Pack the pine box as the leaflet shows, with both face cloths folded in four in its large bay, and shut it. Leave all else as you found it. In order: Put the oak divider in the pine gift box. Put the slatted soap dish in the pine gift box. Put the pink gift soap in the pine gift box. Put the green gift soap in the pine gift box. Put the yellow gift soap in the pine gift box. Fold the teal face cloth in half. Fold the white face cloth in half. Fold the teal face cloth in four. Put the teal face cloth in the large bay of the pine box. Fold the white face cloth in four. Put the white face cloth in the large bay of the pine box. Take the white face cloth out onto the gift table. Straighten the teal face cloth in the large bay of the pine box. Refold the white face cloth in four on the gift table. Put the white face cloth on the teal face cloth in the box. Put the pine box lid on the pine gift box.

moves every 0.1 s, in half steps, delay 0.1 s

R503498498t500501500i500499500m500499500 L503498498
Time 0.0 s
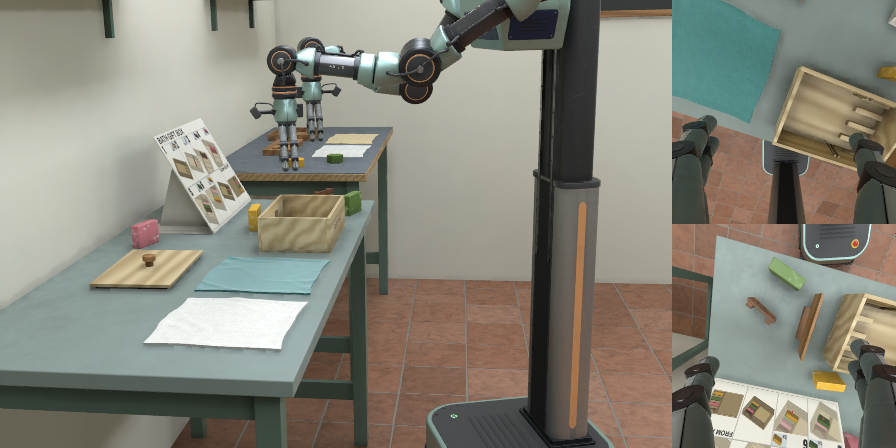C514 R480578844500600500515500401126t500425646i512574647m488574647e555546855 L467581741500600500485500599126t500575645i512426647m488426647e547524734

R503502490500504500500t500505500i500495500m500495500
R501512479500508500500t500504500i500497500m500497500
R502526466500514500500t500508503i500495502m500495502
R502538456501518502500t500502500i500497500m500497500
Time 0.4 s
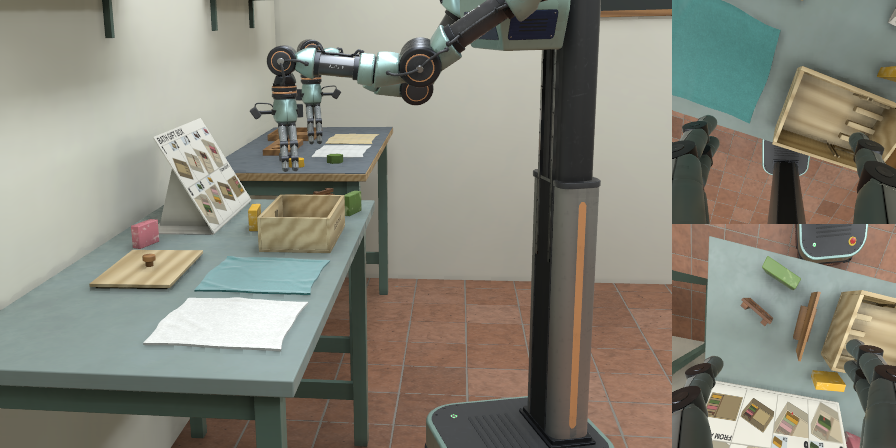C514 R480581842500600500511500401123t500429646i512570647m488570647e556546853 L467581741500600500485500599126t500575645i512426647m488426647e547524734

R503548455501518502500t500510499i500489499m500489499
R502552460500518500500i500491499m500491499
R501554469500518500500t500508499i500491499m500491499
R500556477501514502500t500506500i500489500m500489500
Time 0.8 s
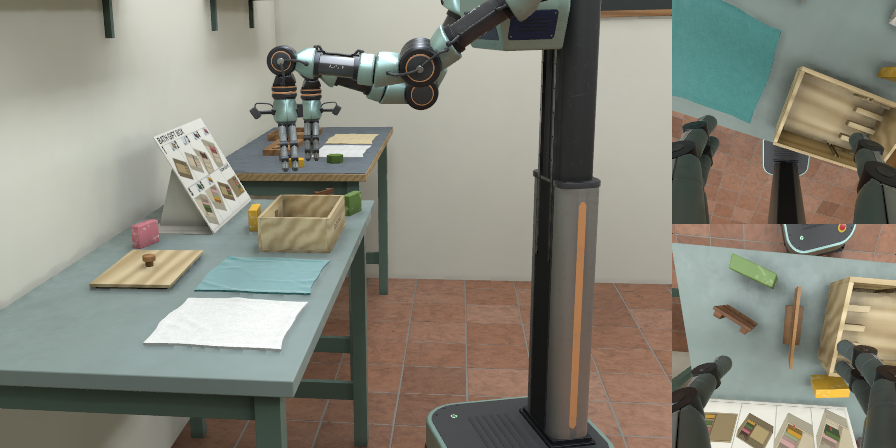C514 R480592833500600500497500400103t500439646i512559647m488559647e558549844 L467581741500600500485500599126t500575645i512426647m488426647e547524734

R501562484501512502500t500506500i500489500m500489500
R502568489498512501500t500506500i500489500m500489500
R503564490498508501500t500507500i500489500m500489500
R504548495500506500500t500507500i500488500m500488500
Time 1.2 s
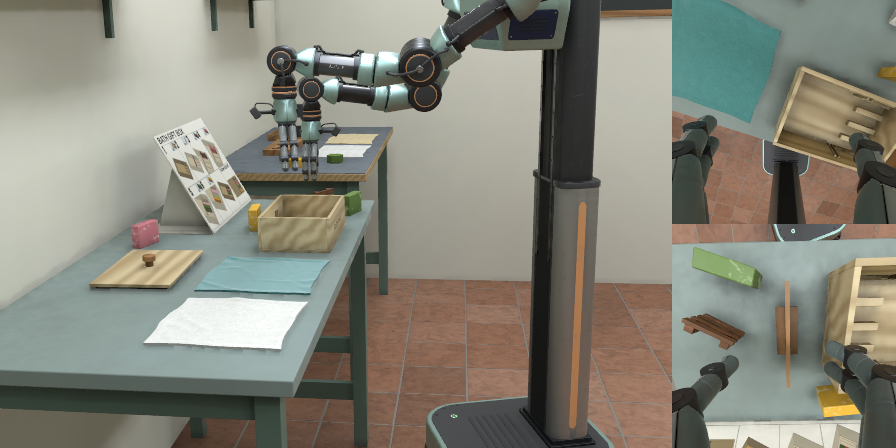C514 R480606830500600500488500401084t500446646i512547647m488547647e559551839 L467581741500600500485500599126t500575645i512426647m488426647e547524734

R502528496t500508500i500488500m500488500
Rt500509500i500488500m500488500
Rt500509500i500488500m500488500
Rt500508500i500495500m500495500
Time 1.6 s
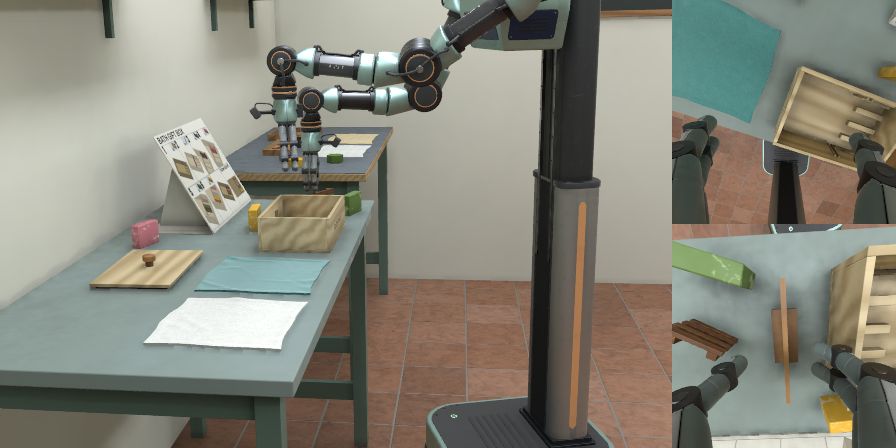C514 R480612829500600500486500401061t500456646i512533647m488533647e559551838 L467581741500600500485500599126t500575645i512426647m488426647e547524734

Rt500511500i500494500m500494500
Rt500512500
Rt500503499i500497499m500497499
R504496499t500509498i500491498m500491498
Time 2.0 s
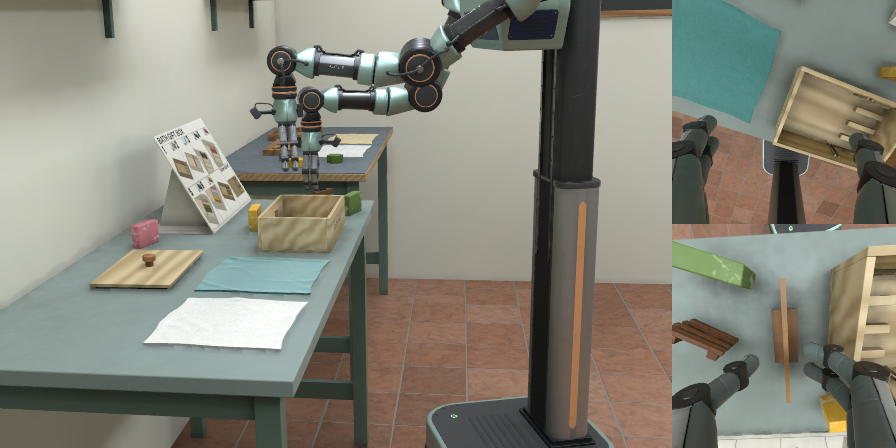C514 R480612829500600500486500401042t500468646i512527647m488527647e559551838 L467581741500600500485500599126t500575645i512426647m488426647e547524734

Rt500504500i500499500m500499500
R504496499t500507499i500496499m500496499
Rt500513497i500493498m500493498
Rt500500501i500503501m500503501
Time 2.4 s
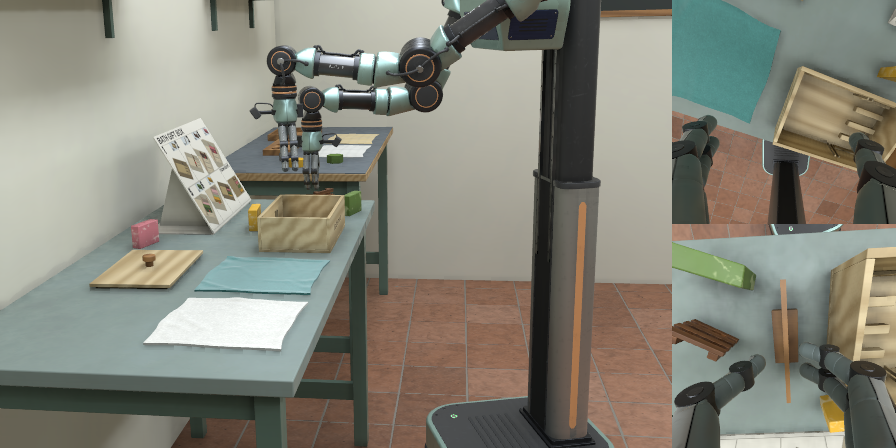C514 R480611829500600500486500401031t500474645i512522646m488522646e560551838 L467581741500600500485500599126t500575645i512426647m488426647e547524734

R502500499t500498501i500504501m500504501
R502508499
R503516498t500500501i500500501m500500501
R503528498i500499500m500499500
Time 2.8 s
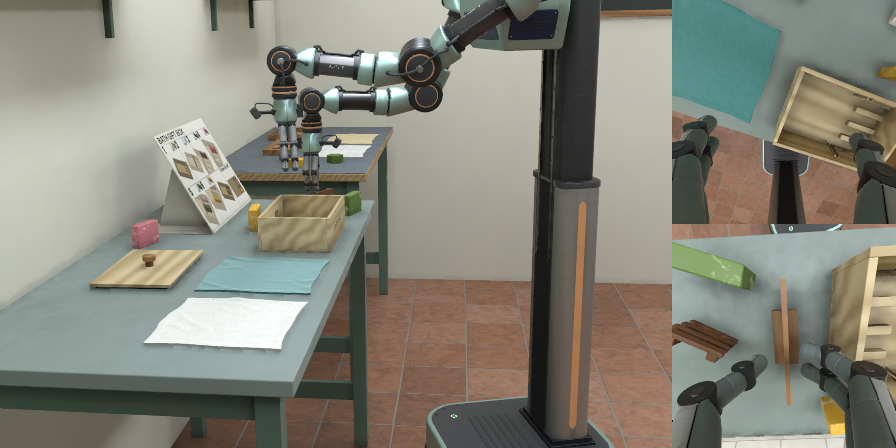C514 R480613829500600500486500401033t500475645i512524646m488524646e560551838 L467581741500600500485500599126t500575645i512426647m488426647e547524734

R503536498t500503500i500496500m500496500
R500536497t500506498i500495499m500495499
R499534498t500503500i500497500m500497500
R500526497t500506499i500497499m500497499
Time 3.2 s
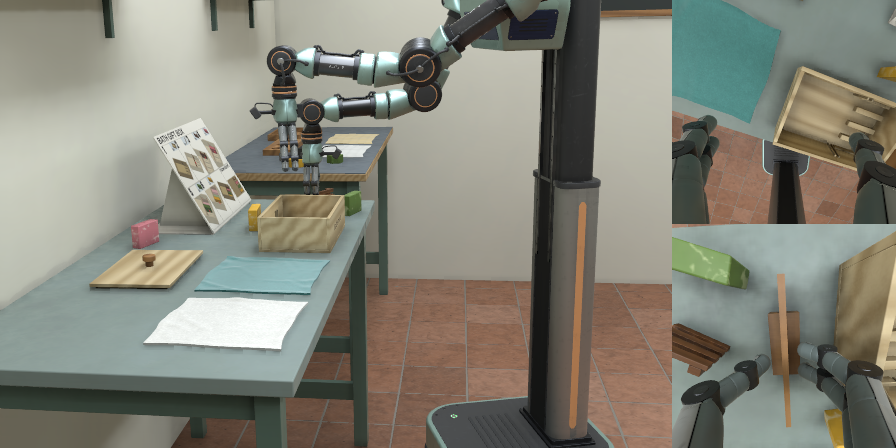C514 R480621829500600500486500401025t500479645i512521646m488521646e559551837 L467581741500600500485500599126t500575645i512426647m488426647e547524734

R500516497500500503500t500499500i500500501m500500501
Rt500499500
hold
hold
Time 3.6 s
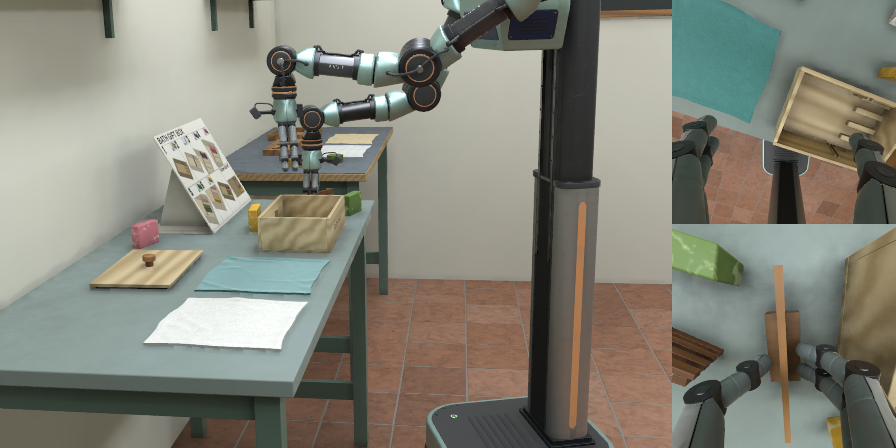C514 R480624829499600500486500401024t500480645i512520647m488520647e558550836 L467581741500600500485500599126t500575645i512426647m488426647e547524734

hold
Rt500504500i500494499m500494499
hold
Ri500494500m500494500
Rt500504501i500495500m500495500
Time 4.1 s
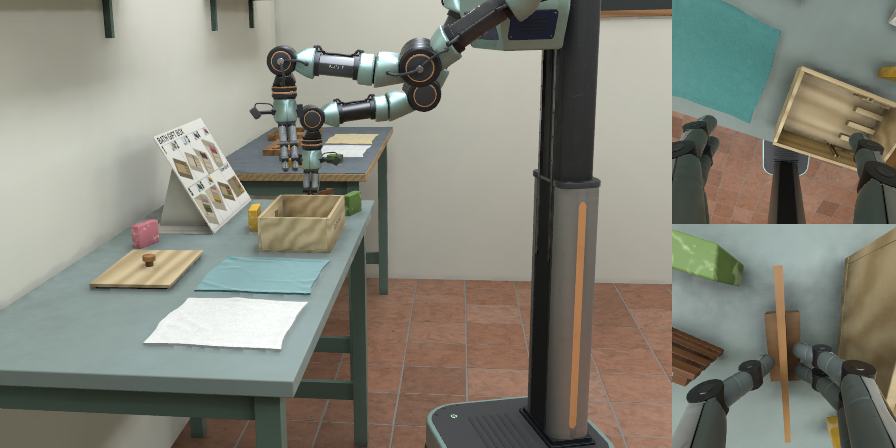C514 R480624829499600500486500401016t500483645i512516647m488516647e558550836 L467581741500600500485500599126t500575645i512426647m488426647e547524734

Ri500495500m500495500
Rt500504501i500494500m500494500
Rt500506500i500495500m500495500
Rt500506500i500495500m500495500
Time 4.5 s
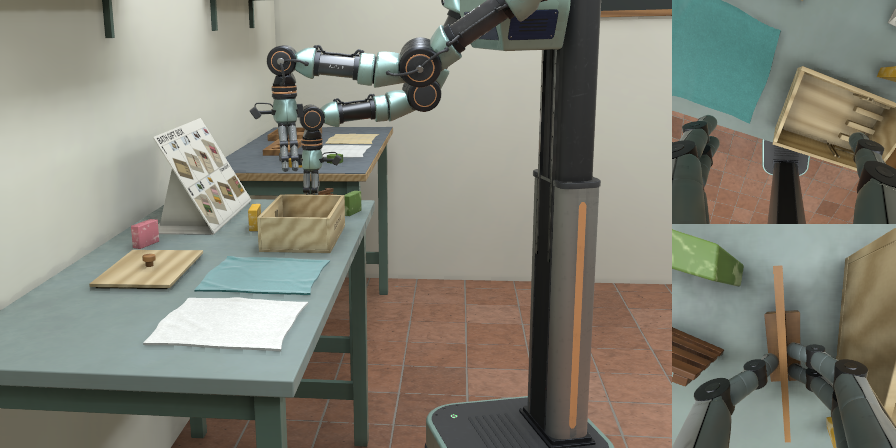C514 R480624829499600500486500401007t500486646i512510647m488510647e558550836 L467581741500600500485500599126t500575645i512426647m488426647e547524734

Ri500495500m500495500
Rt500507496i500494497m500494497
Rt500513493i500490495m500490495
Rt500518490i500487493m500487493
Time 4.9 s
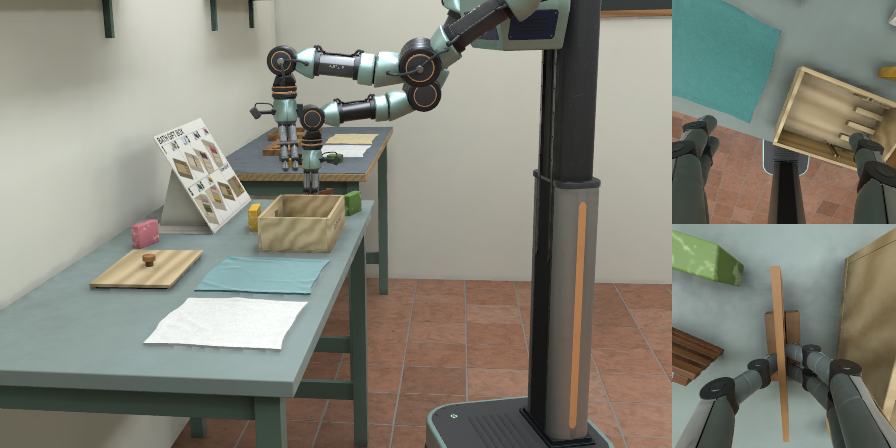C514 R480624829499600500486500401002t500489646i512508647m488508647e558550836 L467581741500600500485500599126t500575645i512426647m488426647e547524734

Rt500517491
Ri500487494m500487494
hold
hold
R504480499
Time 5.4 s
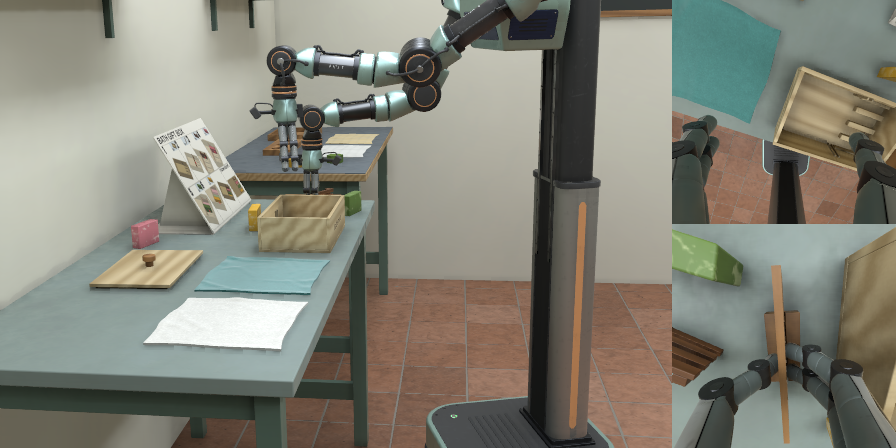C514 R480624829499600500486499401000t500490645i512507646m488507646e558550836 L467581741500600500485500599126t500575645i512426647m488426647e547524734

R506460498
R503442498
R499430498
R498424497
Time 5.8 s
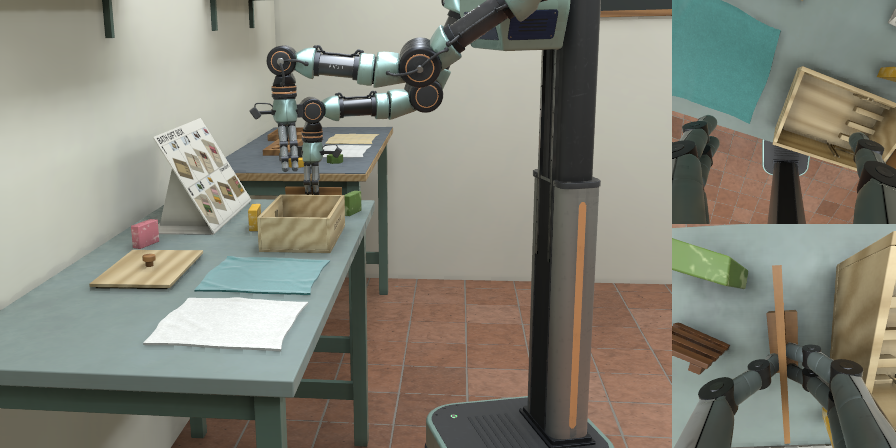C514 R480617828499600500486499401000t500490645i512507646m488507646e560551837 L467581741500600500485500599126t500575645i512426647m488426647e547524734

R497424490
R499440468
R499456446
R499470430
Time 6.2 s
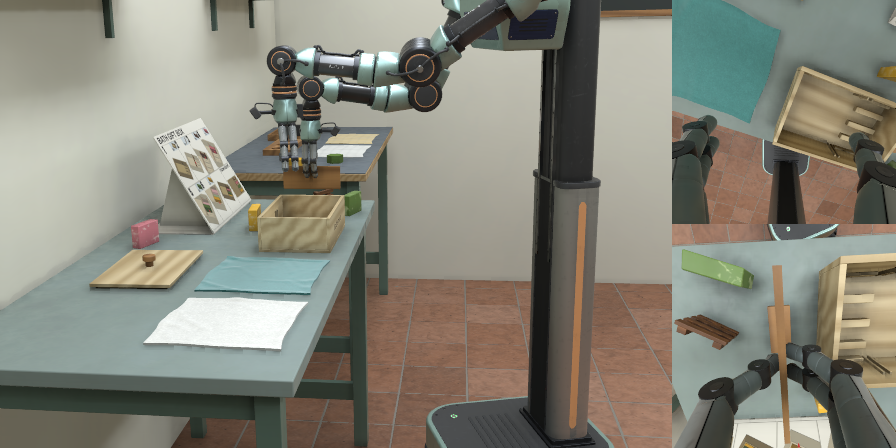C514 R479602826499600500486499401000t500490645i512507646m488507646e559551836 L467581741500600500485500599126t500575645i512426647m488426647e547524734

R500482424
R502490420
R501494422
R496498422
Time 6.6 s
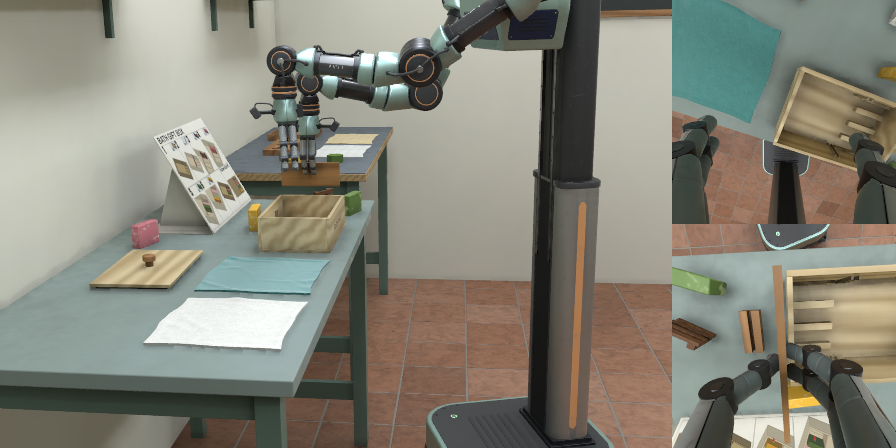C514 R479598810499600500486500401000t500490645i512507646m488507646e558549823 L467581741500600500485500599126t500575645i512426647m488426647e547524734

R493500422
R494502442
R499500476
hold
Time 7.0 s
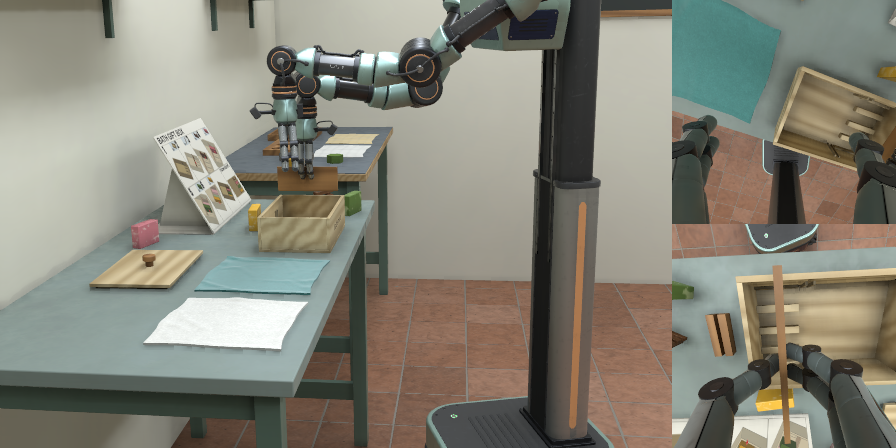C514 R477598795500600500486500401000t500490645i512507646m488507646e556546812 L467581741500600500485500599126t500575645i512426647m488426647e547524734

hold
R504498502
hold
hold
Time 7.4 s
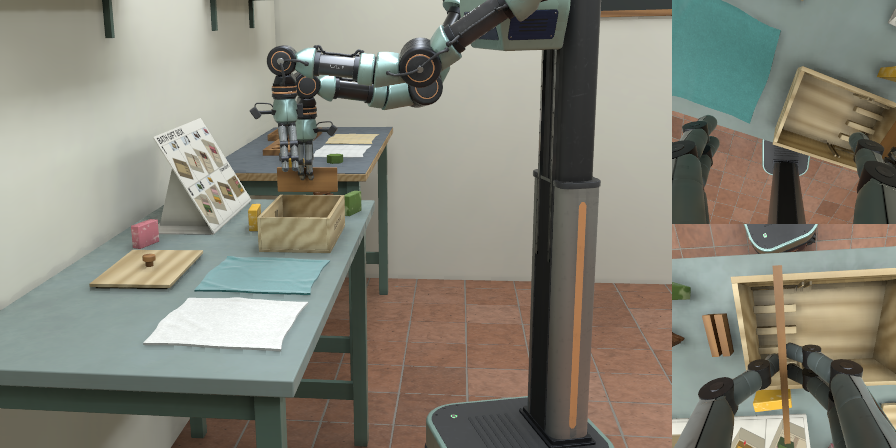C514 R477599794499600500486500401000t500490645i512507646m488507646e556546811 L467581741500600500485500599126t500575645i512426647m488426647e547524734

R503498500 B501501500
R505498504
B502501500
hold
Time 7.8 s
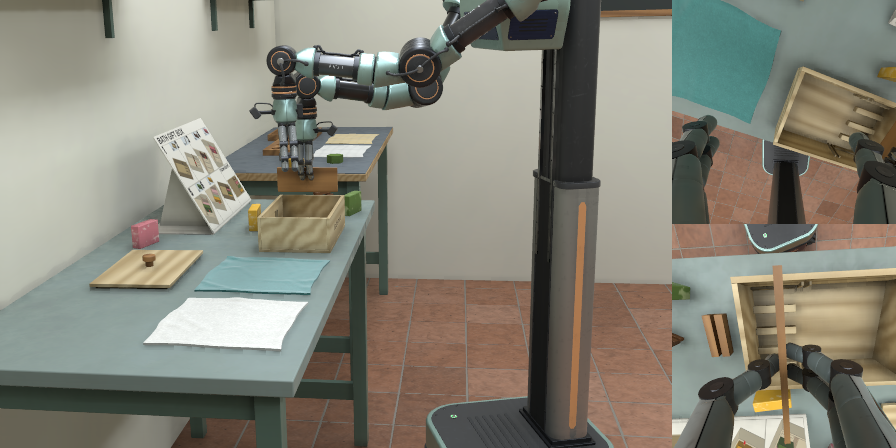C514 R477599794499600500486500401000t500490645i512507646m488507646e556546811 L467581741500600500485500599126t500575645i512426647m488426647e547524733

hold
hold
hold
hold
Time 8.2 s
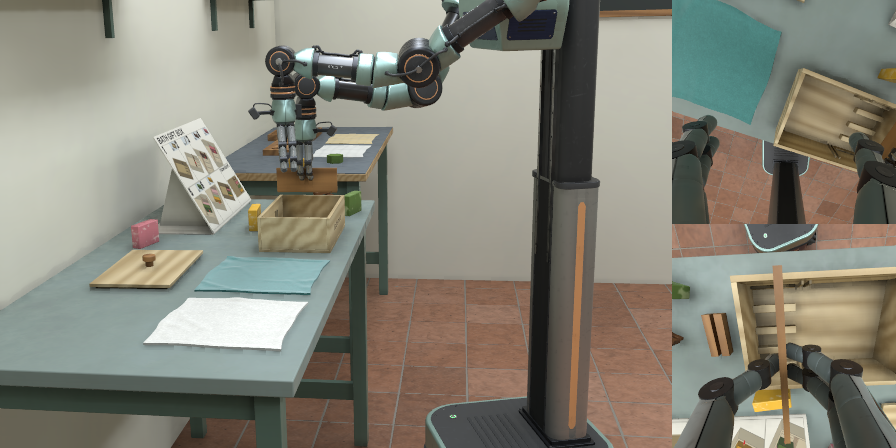C514 R477599794499600500486500401000t500490645i512507646m488507646e555546811 L467581741500600500485500599126t500575645i512426647m488426647e547524733

R501498504 B500502500
R500498510 B500505500
R499498516 B500508500
R499496518 B500511500
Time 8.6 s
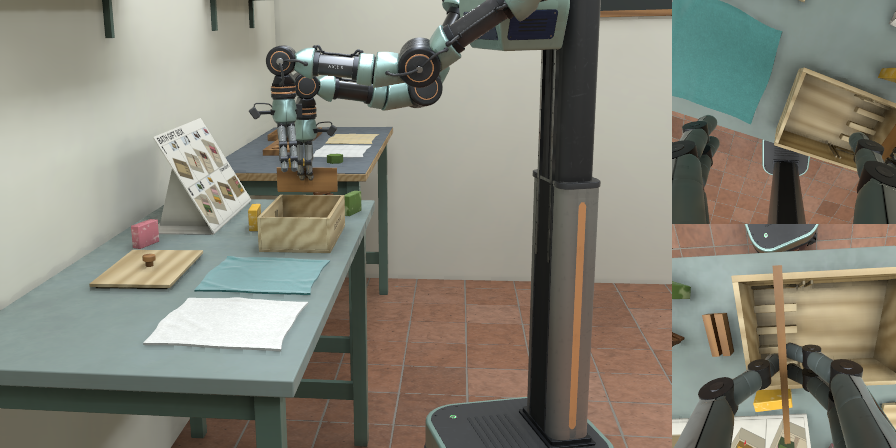C514 R477599794499600500486499401000t500490645i512507646m488507646e555546811 L467581740500600500485500599126t500575645i512426647m488426647e547524732

R499496521 B500513500
R500496523 B500513500
R501498522 B500511501
R502498519 B500509501
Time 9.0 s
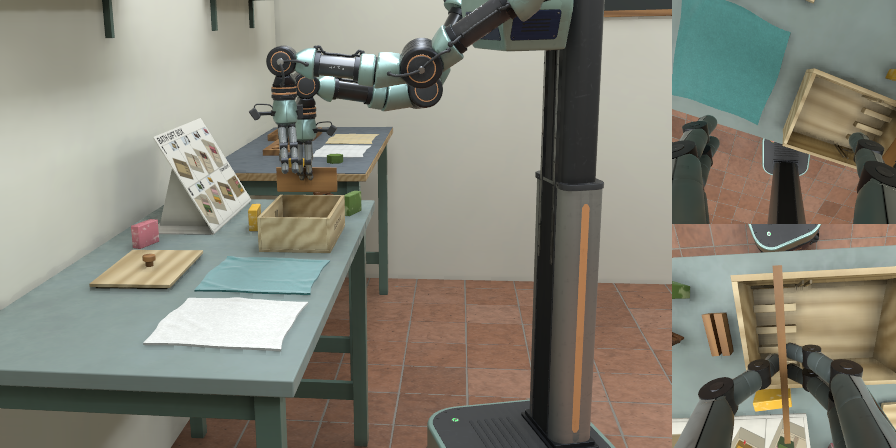C514 R477598794499600500486500401000t500490645i512507646m488507646e556547810 L468581735500600500485500599126t500575645i512426647m488426647e548524727

R501500514 B500506500
hold
R504498505 B501501500
R508496507 B503501500
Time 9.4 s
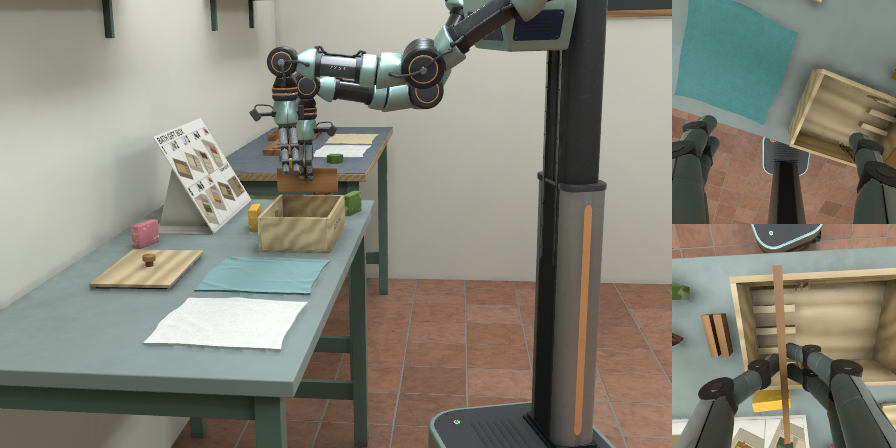C514 R477599794499600500486500401000t500490645i512507646m488507646e556547809 L468581732500600500485500599126t500575645i512426647m488426647e548524724

R510498507 B505502500
R512498506 B506503500
R515498506 B507504500
R519498508 B509504500
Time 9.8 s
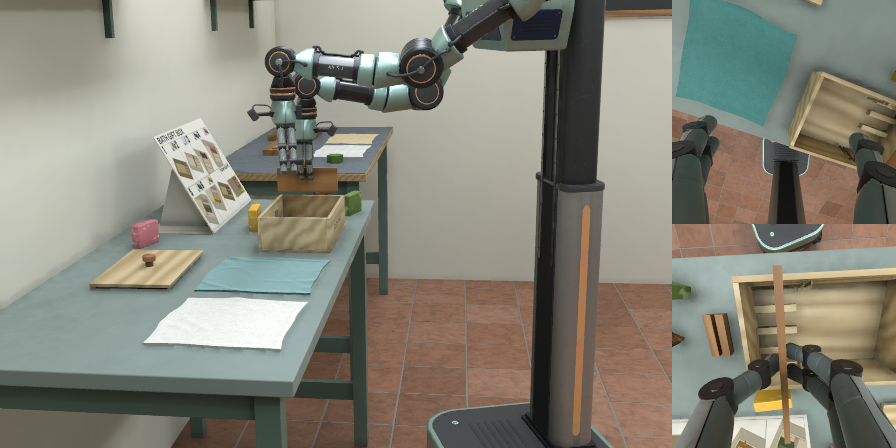C514 R477599794499600500486499401000t500490645i512507646m488507646e556548809 L466581731500600500485500599126t500575645i512426647m488426647e546524723

R521498511t500516493i500486494m500486494 B510505500
R524498515 B512506500
R524498515 B512506500
R527498515 B513506500
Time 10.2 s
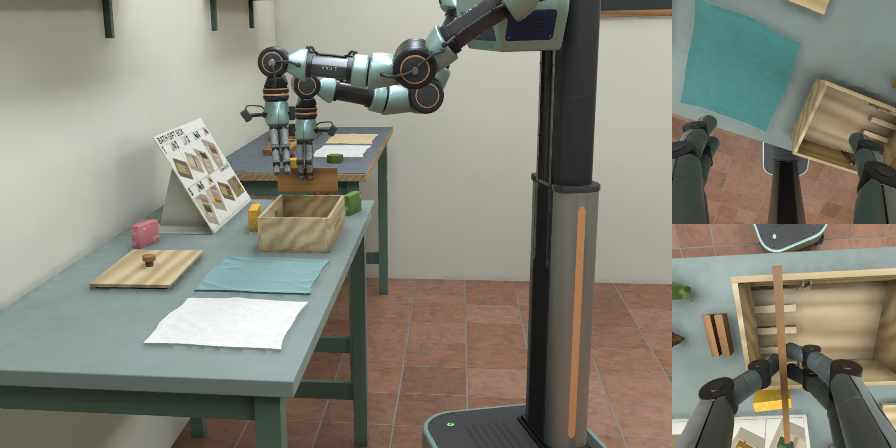C514 R477599794499600500486500401000t500490645i512507647m488507647e556550807 L463581728500600500485500599126t500575645i512426647m488426647e542524720

R528498517 B514506501
R528498517 B515507501
R529498518 B515507500
R529498518 B514507500
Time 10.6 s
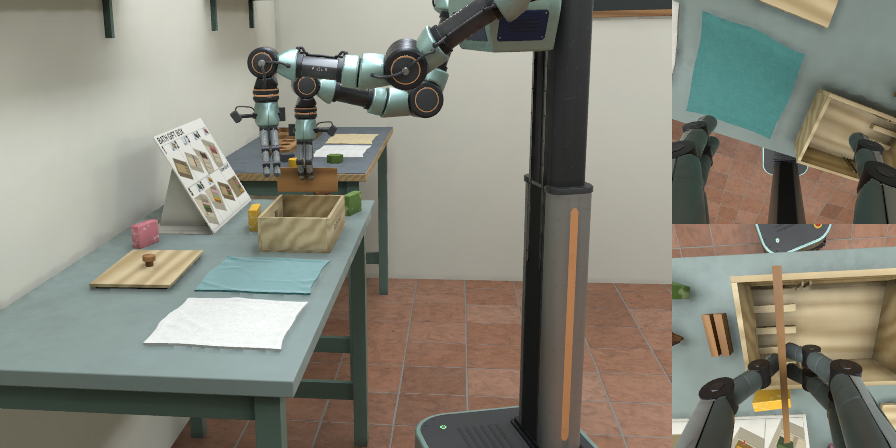C514 R477599794499600500486499401000t500490646i512507647m488507647e556553806 L457581724500600500484500599126t500575645i512426647m488426647e537524717

R528498517 B514507500
R528498514 B514507500
R529496515 B514506500
R524498515 B512506500
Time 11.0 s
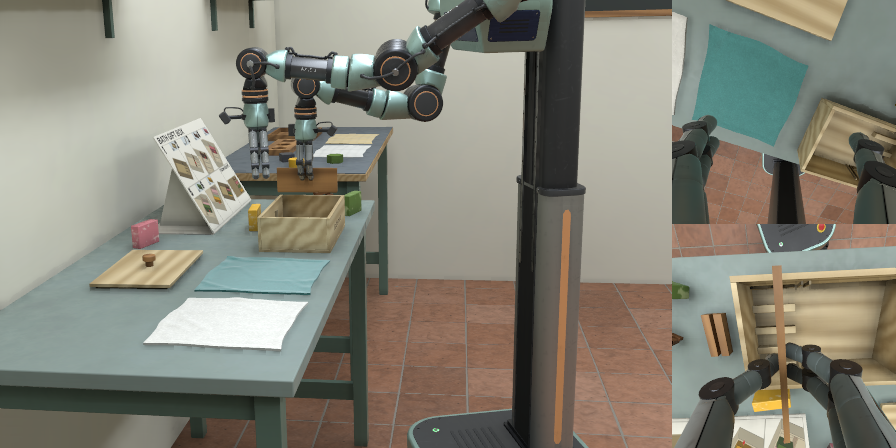C514 R477599794499600500486499401000t500490646i512507647m488507647e555555805 L451581720500600500485500599126t500575645i512426647m488426647e531524713

R522498516 B511506500
R523498513 B511505500
R519498508 B509504500
R514498509 B508504500
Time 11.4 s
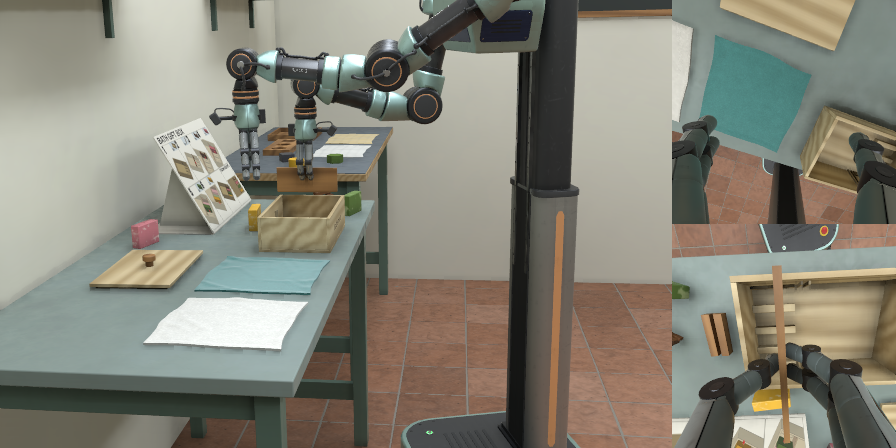C514 R477599793499600500486499401000t500490646i512507647m488507647e555556805 L447581717500600500485500599126t500575645i512426647m488426647e526524710

R513498507 B506503500
R512498506 B504502500
B503501500
R506496501
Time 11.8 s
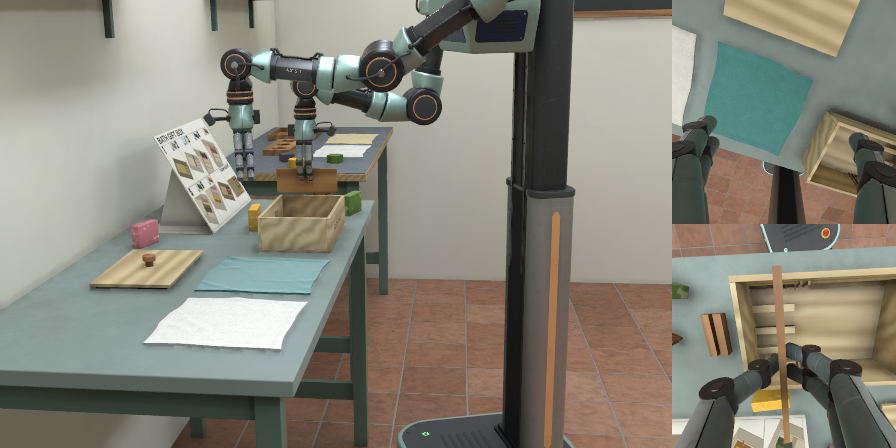C514 R477599793499600500486500401000t500490646i512507647m488507647e555557805 L444581715500600500484500599126t500575645i512426647m488426647e524524708

hold
hold
R500498490
R497500477
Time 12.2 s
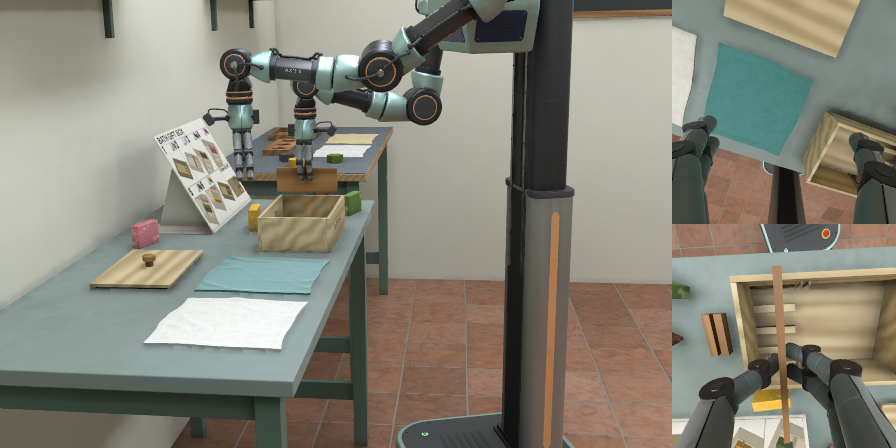C514 R477599794499600500486500401000t500490646i512507647m488507647e555557805 L444581715500600500485500599126t500575645i512426647m488426647e524524708

R498506461
R499512456
R501516464
R500514480
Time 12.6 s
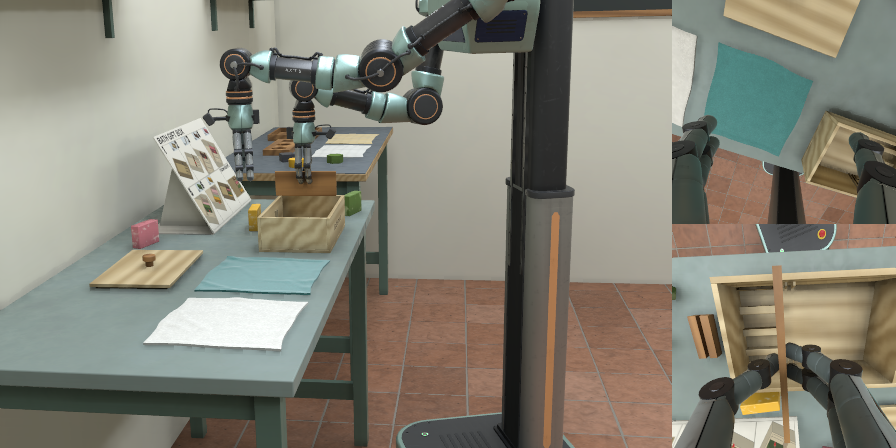C514 R476600787500600500486500401000t500490646i512507647m488507647e554556798 L444581715500600500485500599126t500575645i512426647m488426647e524524708

R502506493
hold
R503498500
hold
